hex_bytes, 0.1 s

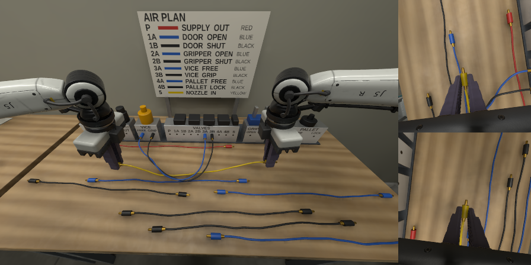R 233 364 273, 17 99 0, -2 1 -100, 14. L -273 365 265, -17 98 2, 6 -1 100, 14. Base. Head 0 41. Camera 455, 0 66 75, 100 0 0

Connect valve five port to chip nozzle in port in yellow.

8B38127B9800800800FFF6EB761773800800800FFF800800800800800
